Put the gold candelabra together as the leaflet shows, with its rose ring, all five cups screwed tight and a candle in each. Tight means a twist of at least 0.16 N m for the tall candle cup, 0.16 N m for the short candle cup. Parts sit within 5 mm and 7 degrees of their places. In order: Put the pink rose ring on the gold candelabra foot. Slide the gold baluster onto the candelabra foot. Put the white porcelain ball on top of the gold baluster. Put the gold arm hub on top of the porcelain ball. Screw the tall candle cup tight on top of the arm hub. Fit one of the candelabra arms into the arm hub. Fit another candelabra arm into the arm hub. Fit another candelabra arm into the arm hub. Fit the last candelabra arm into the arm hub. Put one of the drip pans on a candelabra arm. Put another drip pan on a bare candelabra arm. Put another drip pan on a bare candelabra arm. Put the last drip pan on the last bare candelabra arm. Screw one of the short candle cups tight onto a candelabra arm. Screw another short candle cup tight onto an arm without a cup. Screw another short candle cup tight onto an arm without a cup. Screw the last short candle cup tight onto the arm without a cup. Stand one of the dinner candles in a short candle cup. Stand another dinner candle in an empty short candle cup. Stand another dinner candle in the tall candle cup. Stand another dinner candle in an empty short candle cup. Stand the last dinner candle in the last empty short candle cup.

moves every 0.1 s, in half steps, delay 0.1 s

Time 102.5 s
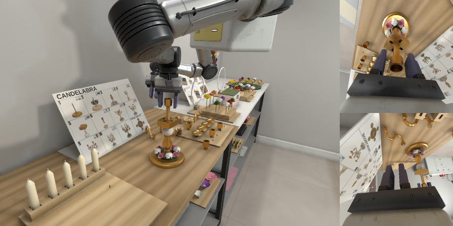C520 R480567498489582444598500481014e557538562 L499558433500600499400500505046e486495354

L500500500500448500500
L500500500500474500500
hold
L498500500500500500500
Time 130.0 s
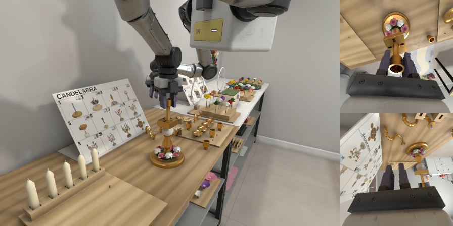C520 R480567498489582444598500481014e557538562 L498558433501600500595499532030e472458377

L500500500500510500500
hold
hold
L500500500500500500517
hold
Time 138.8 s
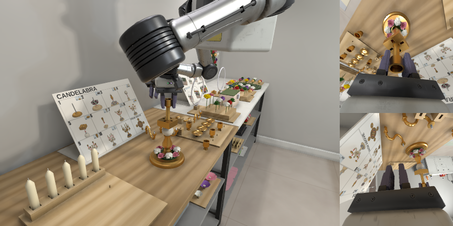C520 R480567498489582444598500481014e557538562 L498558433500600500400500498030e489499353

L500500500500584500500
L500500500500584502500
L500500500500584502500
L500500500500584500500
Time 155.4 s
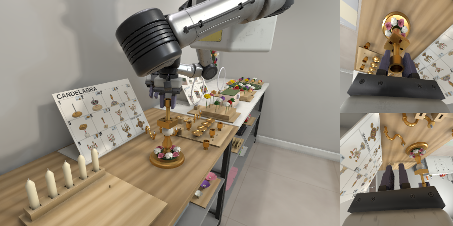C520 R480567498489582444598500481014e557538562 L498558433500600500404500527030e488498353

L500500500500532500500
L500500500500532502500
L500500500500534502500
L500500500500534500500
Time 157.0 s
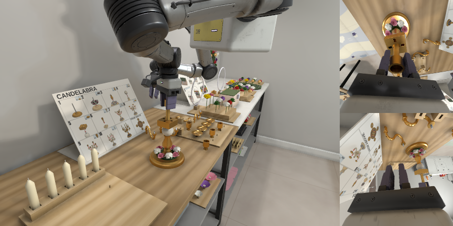C520 R480567498489582444598500481014e557538562 L498558433500600500462500593030e481485358

L500500500500582502505
L500500500500582500500
L500500500500584500500
L500498500500584500505
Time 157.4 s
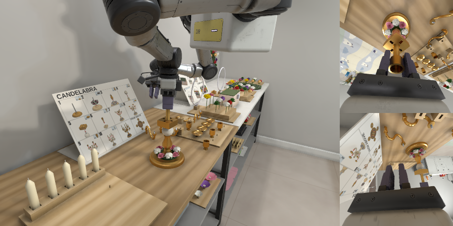C520 R480567498489582444598500481014e557538562 L498558433500600500519500598030e477477363

L500498502500584500500
L500498502500584500500
L500498502500582500505
L500498500500584500505
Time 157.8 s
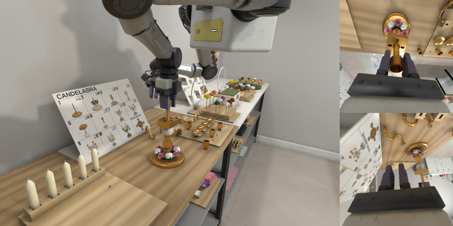C520 R480567498489582444598500481014e557538562 L498558433499600500570500571030e475468369

L500500500498582500500
L500500500498582500500
L500500500500582500500
L500498500500584502500
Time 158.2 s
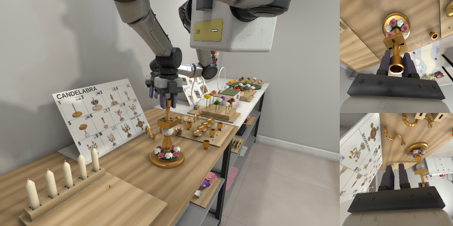C520 R480567498489582444598500481014e557538562 L498558434500600500598500522030e472459377

L500498500500584502500
L500498500500566500505
L500500500500534500500
L500500500500510502500
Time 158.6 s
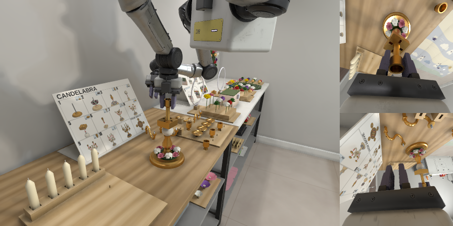C520 R480567498489582444598500481014e557538562 L498558434500600501596500471029e472452384

L500500500500502502505
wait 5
L500500500500500500517
hold
hold
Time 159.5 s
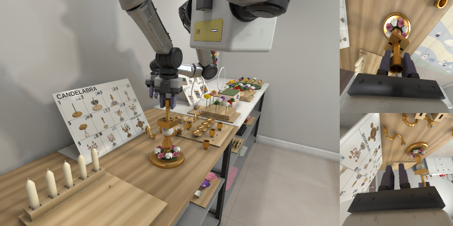C520 R480567498489582444598500481014e557538562 L498558434500600500595500470029e472452385

hold
hold
hold
hold
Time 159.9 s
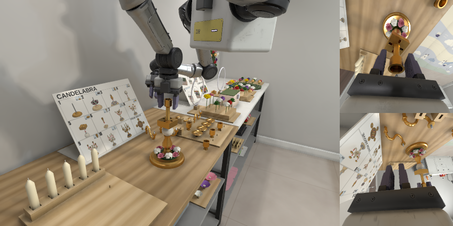C520 R480567498489582444598500481014e557538562 L498558434500600500595500470046e472452385

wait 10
L500500500500486500500
L500500500500462500500
L500500500500442500500
L500500500500434500500
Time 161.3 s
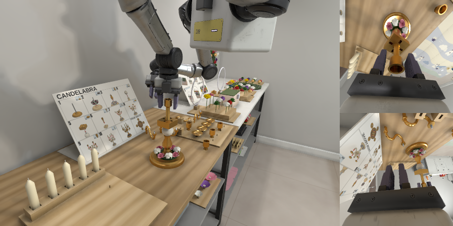C520 R480567498489582444598500481014e557538562 L498558434500600500600500492046e472455381

L500500500500434500500
L500500500500434500500
L500500498500434500500
L500500498502436500500
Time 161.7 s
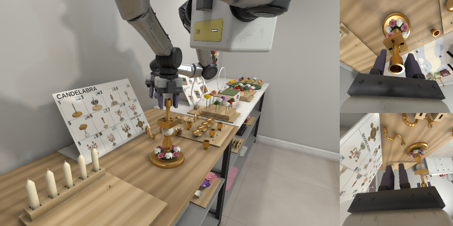C520 R480567498489582444598500481014e557538562 L498558433500600500592500539046e473462374

L500500500502436500500
L500500500500434500500
L502502500500434500500
L500500500500436500500
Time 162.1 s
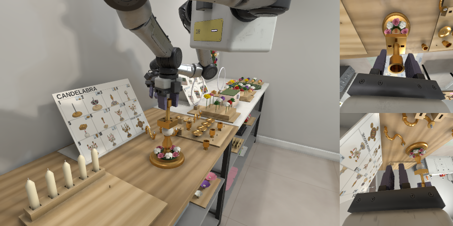C520 R480567498489582444598500481014e557538562 L498558433499600501565500576046e475469368

L500500500500436500500
L500500502500434500500
L500502502500434500500
L500500500500434500500
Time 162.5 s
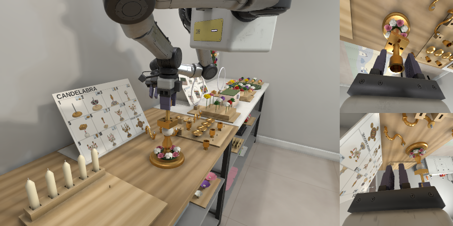C520 R480567498489582444598500481014e557538562 L499558434499600501525500597046e477476363

L500500498500436500500
L500500500500436500500
L500500500500434500500
L500500500500434500500
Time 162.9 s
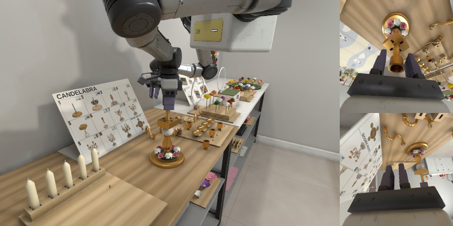C520 R480567498489582444598500481014e557538562 L498558433499600500478500598046e480482360

L500500500500436500500
L500500500500436500500
L500500500500434500500
L500502500500434500500
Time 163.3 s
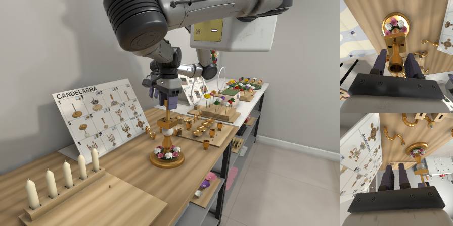C520 R480567498489582444598500481014e557538562 L498558433500600500437500578046e483489356

L500500500500434502500
L500500500500436500500
L502500500502436500500
L500502500500448500500
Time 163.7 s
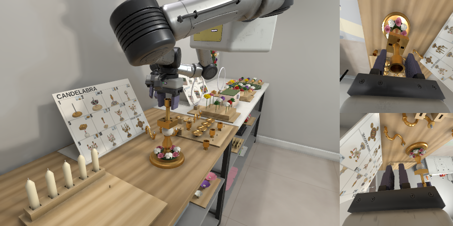C520 R480567498489582444598500481014e557538562 L498558433499600500409499541046e487496354

L500500500500472500500
hold
hold
hold
hold
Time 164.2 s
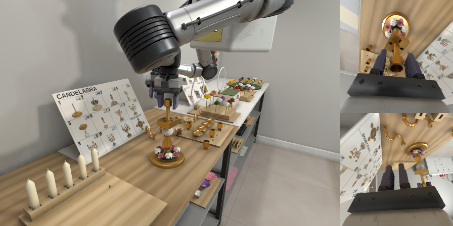C520 R480567498489582444598500481014e557538562 L498558433499600500405499530046e488498354

hold
hold
L500500500500500500496
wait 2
L500500500500500500505
L500500500500500500505
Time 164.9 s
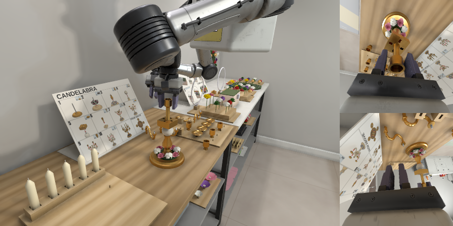C520 R480567498489582444598500481014e557538562 L498558433499600500405499530041e488498354

L500500500500500500505
L500500500500500500505
L500500500500500500505
L500500500500500500505
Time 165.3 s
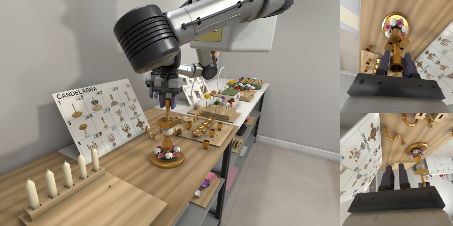C520 R480567498489582444598500481014e557538562 L498558433499600500405499530031e488498354

L500500500500500500505
L500500500500500500505
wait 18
L500500500500518500500
L500500500500550500500
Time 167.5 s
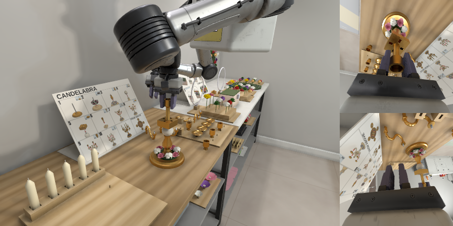C520 R480567498489582444598500481014e557538562 L498558433499600500405500530029e487497354

L500500500500576502500
L500500500500496500505
hold
hold
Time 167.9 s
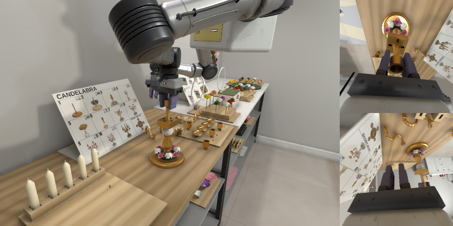C520 R480567498489582444598500481014e557538562 L498558433500600500410500544030e487496354

hold
hold
L500500500500500500517
hold
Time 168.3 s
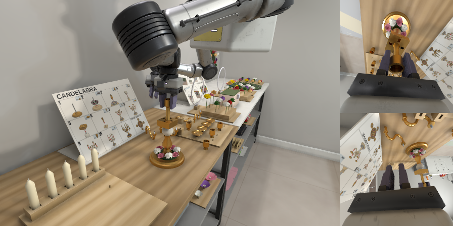C520 R480567498489582444598500481014e557538562 L498558433500600500409500541034e487496354

hold
hold
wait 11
L500500500500498500500
hold
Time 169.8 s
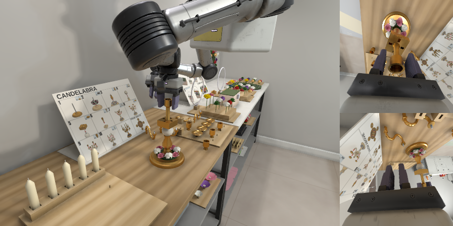C520 R480567498489582444598500481014e557538562 L498558434500600500409500541047e487497354

L500500500500498500500
L500500500500498500500
hold
hold
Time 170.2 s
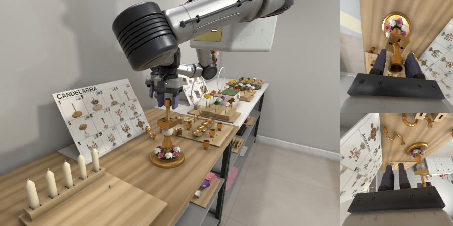C520 R480567498489582444598500481014e557538562 L498558434500600500408500540047e487497354

L500500498
hold
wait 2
L500500500500500500496
hold
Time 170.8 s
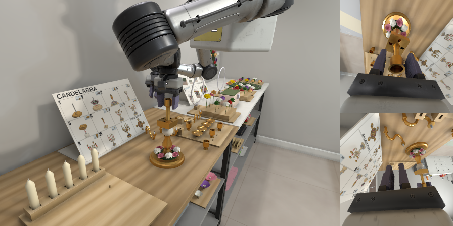C520 R480567498489582444598500481014e557538562 L499558433500600500408500540047e487497354

hold
L500500500500500500496
hold
L500500500500500500496
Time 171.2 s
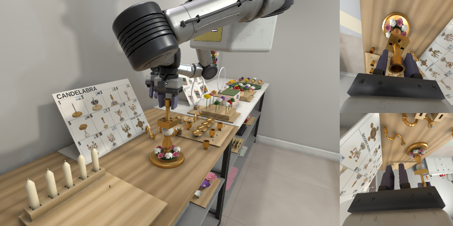C520 R480567498489582444598500481014e557538562 L499558433500600500408500540039e487497354

hold
L500500500500500500496
hold
L500500500500500500496
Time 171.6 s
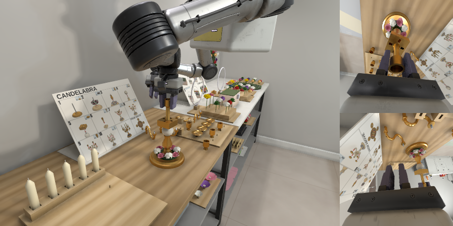C520 R480567498489582444598500481014e557538562 L498558433500600500408500540031e487497354

hold
hold
hold
L500500500500500500496
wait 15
L500500500500504500500
L500500500500512500500
L500500500500520500500
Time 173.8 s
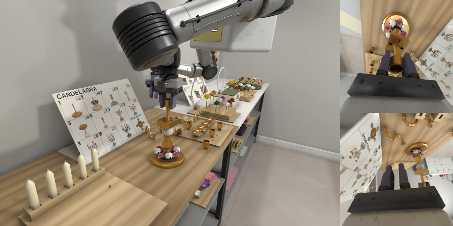C520 R480567498489582444598500481014e557538562 L498558433500600500409500541030e487496354

L500500500500522500500
L500500500500516500500
L500500500500512500500
L500500500500510500500
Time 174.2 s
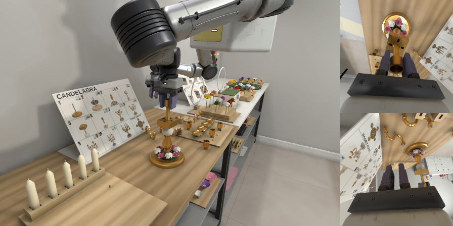C520 R480567498489582444598500481014e557538562 L498558433500600500414500551030e486495354

L502500500500510500500
L502500502500508500500
L502500502500508500500
L500500500500508500500
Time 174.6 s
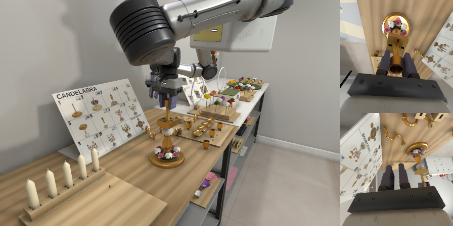C520 R480567498489582444598500481014e557538562 L498558433500600500417500556030e486494355

L500500500500508500500
L500500500500510500500
L500500500500516500500
L500500500500522500500
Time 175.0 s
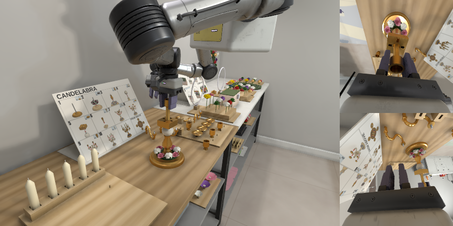C520 R480567498489582444598500481014e557538562 L498558433500600500421500561031e485493355

L500500500500522500500
L500500500500516500500
L500500500500512500500
L500500500500508500500
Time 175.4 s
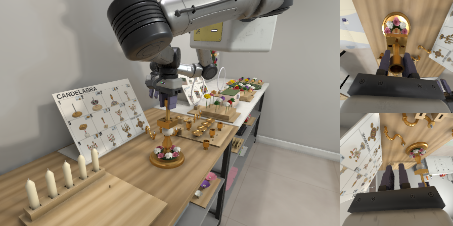C520 R480567498489582444598500481014e557538562 L498558433500600500429500571030e484491356

L498500500500508500500
L498500500500508500500
L498500500500508500500
L500500500500508500500
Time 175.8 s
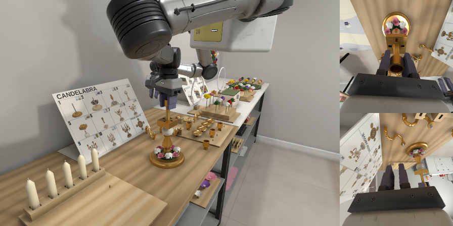C520 R480567498490582444598500481014e557538562 L498558433500600500434500575030e484491356

L500500500500508500500
L500500500500510500500
L500500500500514500500
L500500500500520500500
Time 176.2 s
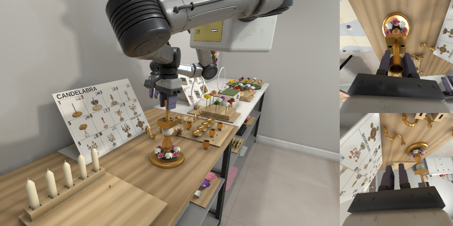C520 R480567498489582444598500481014e557538562 L498558433500600500439500579030e483490356

L500500500500522500505
L500500500500524500500
L500500500500524500500
L500500500500522500500
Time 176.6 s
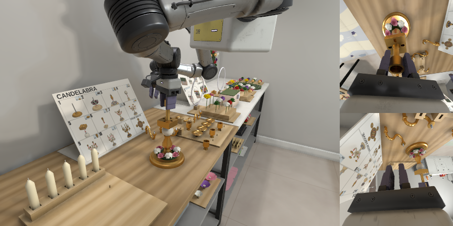C520 R480567498489582444598500481014e557538562 L498558433500600500451500587030e482487357

L500500500500518500505
L502500500500512500500
L500500500500510500500
L502500500500510500500
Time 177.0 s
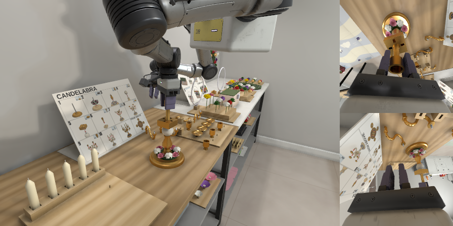C520 R480567498489582444598500481014e557538562 L498558433500600500460500592030e482486358

L500500500500510500500
L500500500500508500500
L500500500500508500500
L500500500500508500500
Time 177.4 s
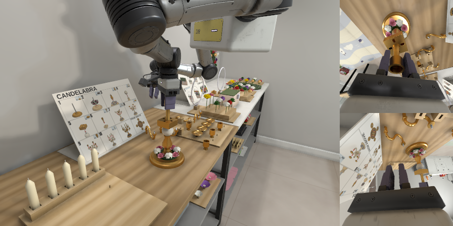C520 R480567498489582444598500481014e557538562 L498558433500600500466500594030e481485358

L500500500500498500500
hold
hold
hold
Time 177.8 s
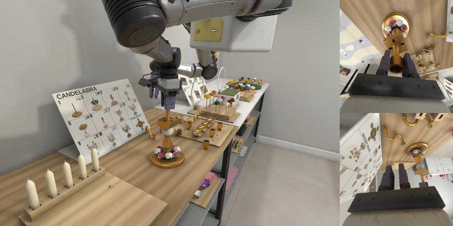C520 R480567498489582444598500481014e557538562 L498558433500600500466500594030e481485358

hold
L500500500500500500516
hold
hold
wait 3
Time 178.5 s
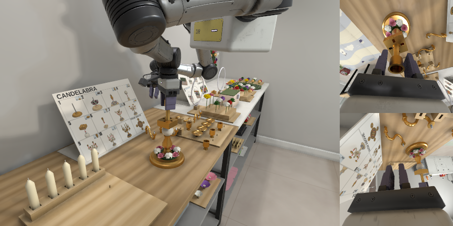C520 R480567498489582444598500481014e557538562 L498558433500600500466500594046e481485358

hold
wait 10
L500500500500492500500
L500500500500470500500
L500500500500448500500
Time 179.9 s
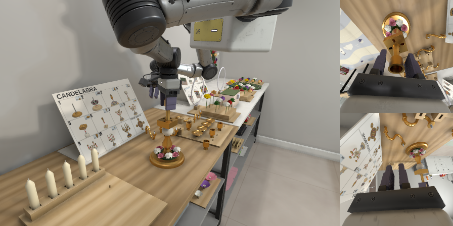C520 R480567498489582444598500481014e557538562 L498558433500600500458500591046e482487357

L502500500500436500500
L502500500500434500500
L500500500500434500500
L500500500500442500500
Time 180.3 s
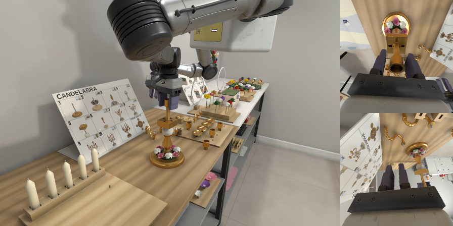C520 R480567498489582444598500481014e557538562 L498558433500600500422500563046e485493355

L500502500500466500500
L500500500500488500500
L500500500
hold
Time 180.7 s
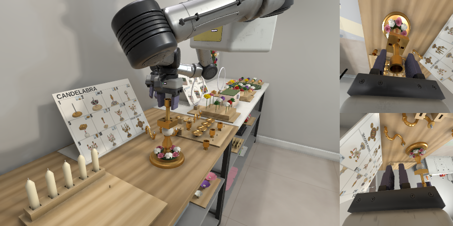C520 R480567498489582444598500481014e557538562 L498558433500600500413500550046e486496354

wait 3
L500500500500500500460
L500500502500500500460
L500500502500500500460
L500500500
L500500498500500500461
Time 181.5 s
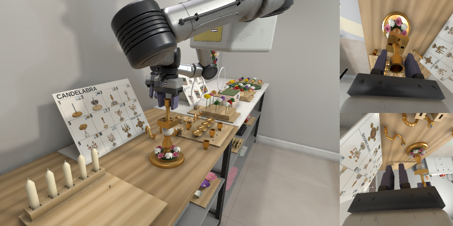C520 R480567498489582444598500481014e557538562 L498558434500600500414500550035e486496354

hold
hold
L500500500
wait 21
L500500500500502500500
L500500500500510500500
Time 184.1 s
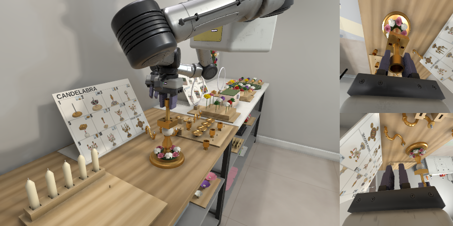C520 R480567498489582444598500481014e557538562 L499558434500600500414500550030e486496354

L500500500500520500500
L500500500500498500500
hold
hold
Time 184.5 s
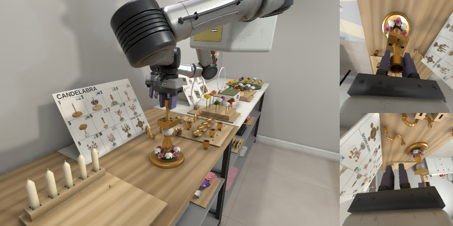C520 R480567498489582444598500481014e557538562 L499558434500600500414500551030e486496354

hold
hold
L500500500500500500516
hold
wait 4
